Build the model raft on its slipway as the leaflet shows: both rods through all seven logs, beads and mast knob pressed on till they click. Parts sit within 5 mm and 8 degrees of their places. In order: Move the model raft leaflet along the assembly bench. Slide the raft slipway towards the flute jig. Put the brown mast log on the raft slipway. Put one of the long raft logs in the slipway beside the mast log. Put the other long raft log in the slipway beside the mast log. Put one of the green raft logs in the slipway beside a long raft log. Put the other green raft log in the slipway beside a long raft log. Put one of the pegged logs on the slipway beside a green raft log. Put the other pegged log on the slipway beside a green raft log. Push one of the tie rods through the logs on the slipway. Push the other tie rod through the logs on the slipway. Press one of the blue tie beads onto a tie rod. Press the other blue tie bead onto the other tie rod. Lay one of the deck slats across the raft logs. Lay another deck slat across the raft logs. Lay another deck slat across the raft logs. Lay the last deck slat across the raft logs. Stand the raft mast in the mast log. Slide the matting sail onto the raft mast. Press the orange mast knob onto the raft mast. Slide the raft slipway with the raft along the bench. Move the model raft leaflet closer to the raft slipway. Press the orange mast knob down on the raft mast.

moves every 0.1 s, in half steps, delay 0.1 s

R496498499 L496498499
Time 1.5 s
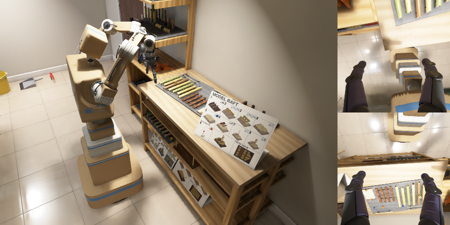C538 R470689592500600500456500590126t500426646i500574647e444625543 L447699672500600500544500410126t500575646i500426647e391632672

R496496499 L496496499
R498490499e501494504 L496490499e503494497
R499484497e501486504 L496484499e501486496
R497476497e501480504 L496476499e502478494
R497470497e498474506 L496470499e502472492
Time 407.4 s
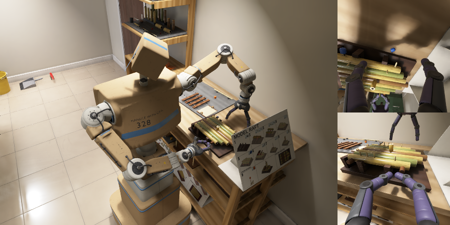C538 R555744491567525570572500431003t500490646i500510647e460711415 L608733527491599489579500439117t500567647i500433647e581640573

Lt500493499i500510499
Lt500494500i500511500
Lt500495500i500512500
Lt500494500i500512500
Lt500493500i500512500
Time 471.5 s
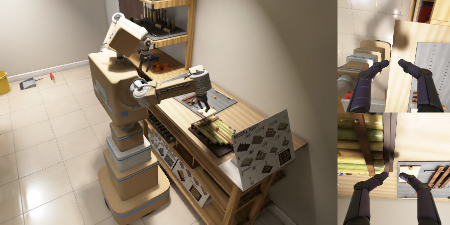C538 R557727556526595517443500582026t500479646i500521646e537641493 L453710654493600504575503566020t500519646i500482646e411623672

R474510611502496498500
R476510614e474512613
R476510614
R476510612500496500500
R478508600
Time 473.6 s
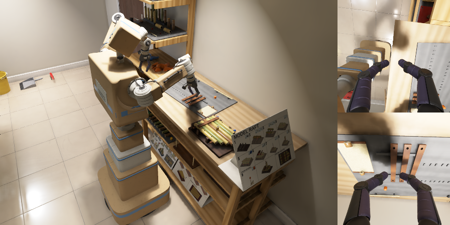C538 R547735607525595518440501580026t500479646i500521646e522651543 L453710655493600504575503566020t500519646i500482646e410623672

R499548492502498500500t500501500i500500501
R499550492i500500501
R499540494
R499530496
R499524496
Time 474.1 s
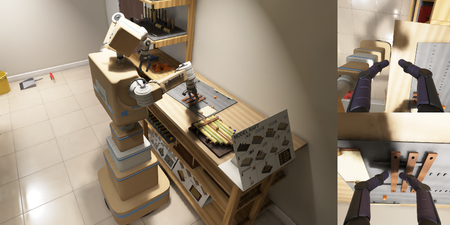C538 R548746606525595519439500579023t500480646i500520647e523657543 L453710655493600504575503566020t500519646i500482646e410623672

R499518496
R499512494
R501508494
hold
Ri500500499
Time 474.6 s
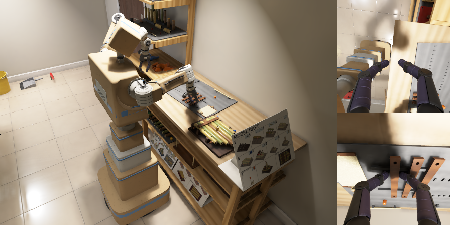C538 R548751606525595519439500579023t500480646i500520647e524661543 L453711655493600504575503566020t500519646i500482646e410623672

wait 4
Rt500505500i500496501
hold
Rt500505500i500496500
Rt500501499i500498499
Rt500512495i500482492
Rt500523488i500466481
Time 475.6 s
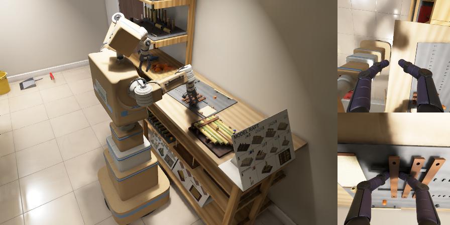C538 R548751606525595519439500579018t500484646i500518647e524661543 L453710655493600504575503566020t500519646i500482646e410623672

Rt500530482i500457472
Rt500529483i500459473
hold
Rt500528484
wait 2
R499492496
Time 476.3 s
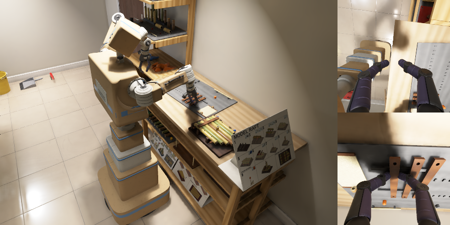C538 R548751606525595519439500579013t500486645i500516646e524661543 L453711655493600504575503566020t500519646i500482646e410623672

R499480496e498486502
R499466496e498476500
R500452498e496468499
R501436496
R501418496
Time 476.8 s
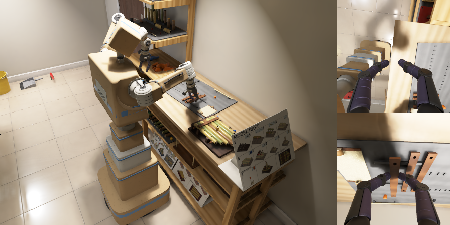C538 R548743606525595519439500579013t500486645i500516646e524656542 L453711655493600504575503566020t500519646i500482646e410623672

R499420496
R499436496
R498456498
hold
R498494498
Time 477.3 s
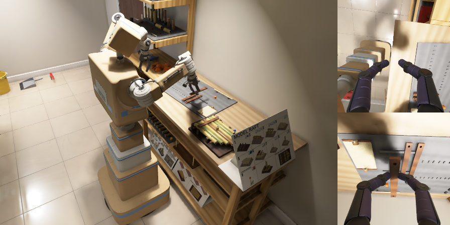C538 R548727606525595519439500579013t500486645i500516646e522645540 L453710655493600504575503566020t500519646i500482646e410623672

hold
hold
R504496474
R508496451
R512494423500502502500
R517494406
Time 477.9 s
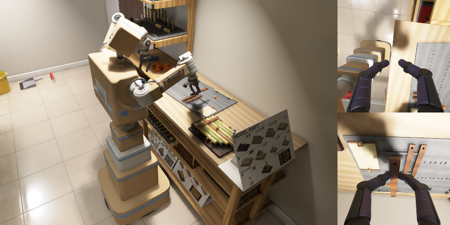C538 R549727601525595519439500579013t500486645i500516646e526644536 L453711655493600504575503566020t500519646i500482646e410623672

R520494392500502500500e542484405
R520494388500502500500
R521492386498502502500
R521494382498504502500
R521494384
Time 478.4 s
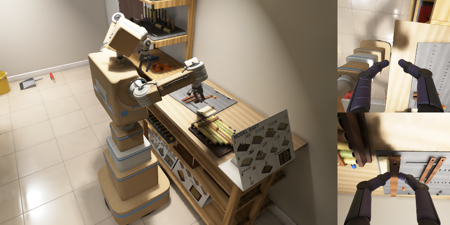C538 R554726573525595519441500581013t500486645i500516646e536641510 L453710654493600504575503566020t500519646i500482646e410623673

R521494384
R521494386498502502500e495502396
R520494388498504502500e486504396
R520492388e480514398
R520494388e475522403
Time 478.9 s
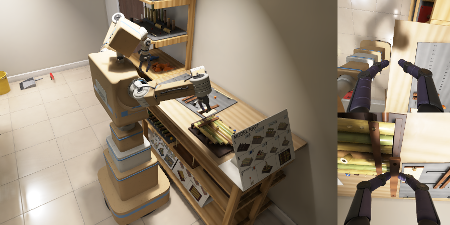C538 R559725543525595518443500582013t500486645i500516646e535642480 L453710654493600504575503566020t500519646i500482646e410623673

R518502400498504500500e473526415
R514510413e475528431
R507524446e486524461
R504530478
R499522496
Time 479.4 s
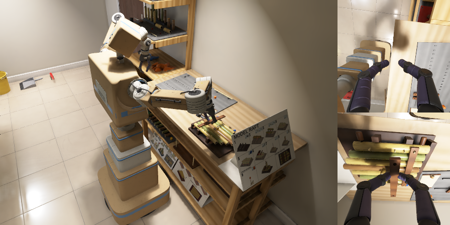C538 R564727519525595517444500583013t500486645i500516646e528649458 L453710654493600504575503566020t500519646i500482646e410623672

hold
hold
hold
hold
hold
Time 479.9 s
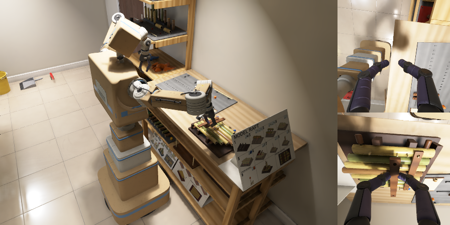C538 R564730518525595517444500583013t500486645i500516646e529650458 L453710654493600504575503566020t500519646i500482646e411623672

R497496504
R497496506
hold
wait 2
R496500499502500500500
R494506499504502499500
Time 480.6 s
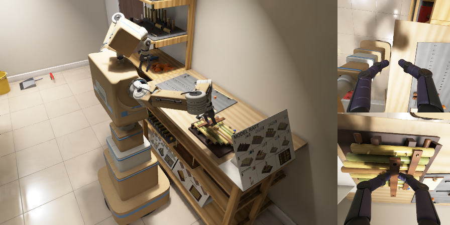C538 R564730519525595517444500583013t500486645i500516646e529650458 L453710654493600504575503566020t500519646i500482646e411623672

R494508501505504497500
R494508501503502496500
R494508499503502496500
R494508499505502497500
R494506499
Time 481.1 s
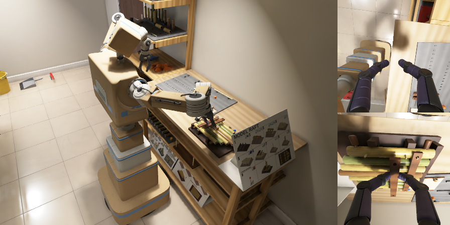C538 R563733519528594519446499584013t500486645i500516646e528652457 L453710654493600504575503566020t500519646i500482646e411623672

R496506499
R498506502
R498506502
R498504500
R496504499500502498500
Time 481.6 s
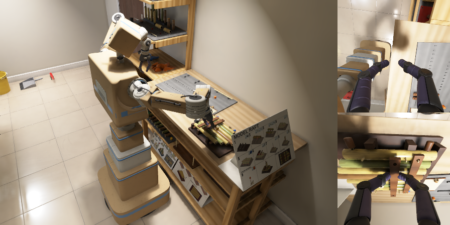C538 R563736519528594520447498584013t500486645i500516646e528654456 L453710654493600504575503566020t500519646i500482646e411623672

R496504499
R496506499500500500500e504512503
R498506500
R498504500
R498502500
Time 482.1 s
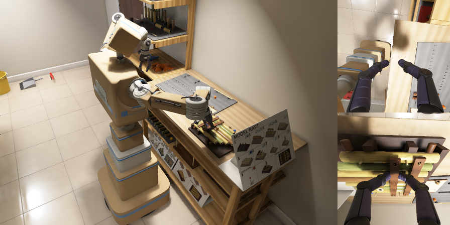C538 R563738519529594520447498585013t500486645i500516646e529656456 L453710654493600504575503566020t500519646i500482646e411623673

hold
hold
hold
Rt500516493i500474488
Rt500502499i500497499
R498498502t500498500i500502500
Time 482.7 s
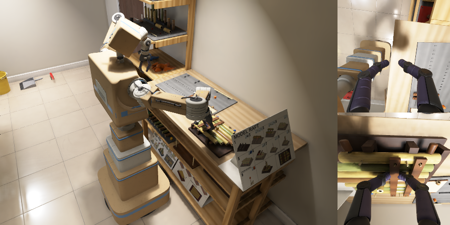C538 R563738519529594520447498585014t500485645i500516646e529656456 L453710654493600504575503566020t500519646i500482646e411623672

Rt500497500i500503500
hold
hold
Ri500501500
hold
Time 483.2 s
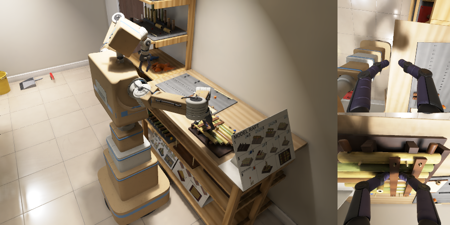C538 R563739519529594520447498585020t500482645i500519646e529656456 L453710654493600504575503566020t500519646i500482646e411623672

R498492500t500499500
R498482500i500501500
R496468499t500498500
R496456499t500498501
R498450514t500498501i500501501
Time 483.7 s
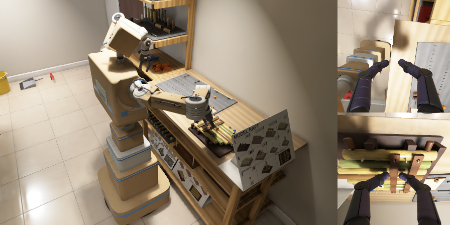C538 R562734519529594520447498585022t500481645i500520646e528655456 L453710654493600504575503566020t500519646i500482646e411623672

R497450542498498500500t500498501
R496464572
R496488599498496502500
R494506611
R494510614500496502500e529486622
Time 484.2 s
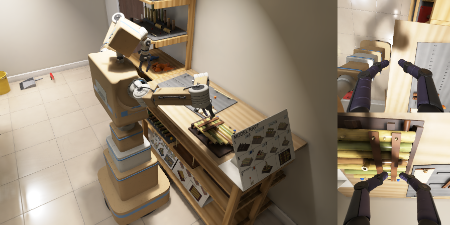C538 R563727536528594519445499584025t500479646i500521647e534648469 L453710654493600504575503566020t500519646i500482646e411623672

R494510614500496500500e519490621
R494510612498496500500e509496619
R494510614500496500500
R494510612500496500500
R496510611500496500500
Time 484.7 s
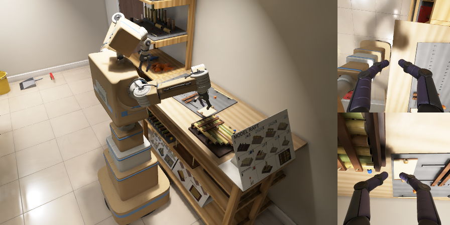C538 R562731570526595519442500582025t500479646i500521647e538647507 L453710654493600504575502566020t500519646i500482646e410623672

R496508601500496500500
R496506585500496498500
R498504561500496498500
R500500538
R499498516
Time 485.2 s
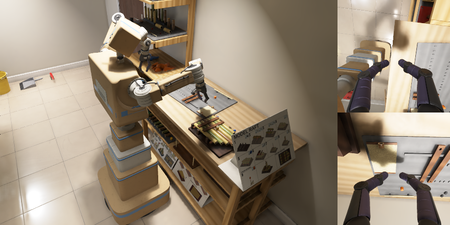C538 R561733591525595518440500580025t500479646i500521647e532650528 L453711655493600504575503566020t500519646i500482646e410623672

hold
hold
R499498496
B500503500
B500515500
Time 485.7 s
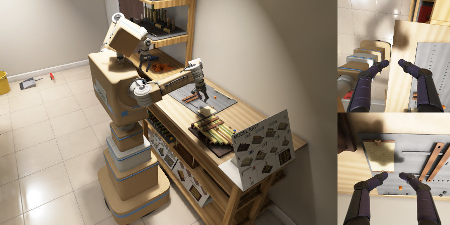C538 R561733592525595519440500580025t500479646i500521647e532650529 L453710655493600504575503566020t500519646i500482646e410623673

B501530500
B501544501
B501550501
B501550501
B501544501
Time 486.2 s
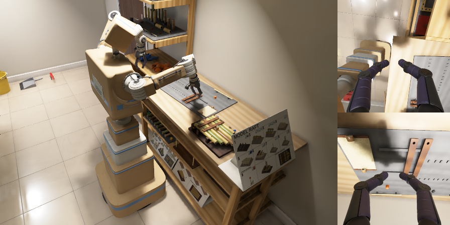C538 R551733609525595518440500580025t500479646i500521647e523650544 L442711672493600503575503566020t500519646i500482646e401623688

B501532501
B501515501
hold
hold
hold
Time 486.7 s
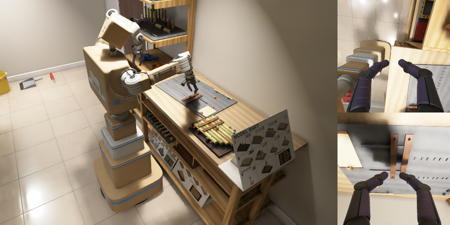C538 R546733618525595519440500580025t500479646i500521647e517650555 L438710681493600504575503566020t500519646i500482646e395623699

hold
hold
hold
hold
hold
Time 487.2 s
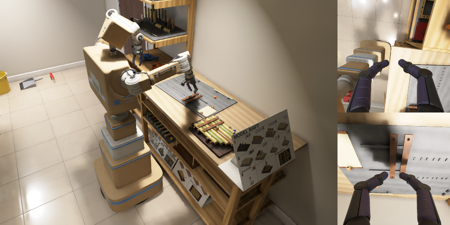C538 R546733619525595519439500580025t500479646i500521647e516650555 L437710681493600504575503566020t500519646i500482646e394623699

hold
R499518496t500501500
R501538496
R501550494
R501548494
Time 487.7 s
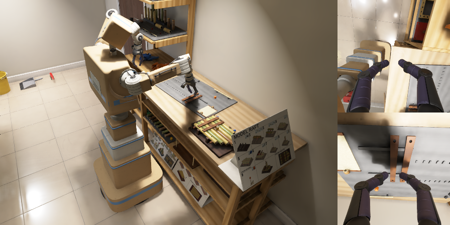C538 R546740618525595519439500580024t500480646i500521647e517655556 L437710681493600504575503566020t500519646i500482646e394623699

R499542494
R499530496
R498522498500502500500
R499518496
R501514496
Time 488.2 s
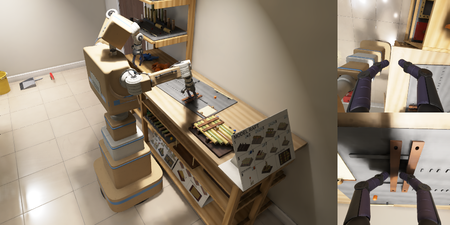C538 R546749618525595518440500580024t500480646i500521647e517661557 L437710681493600504575503566020t500519646i500482646e394623699

R501508494
R501502494
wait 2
R498498498
Rt500505500i500494500
hold
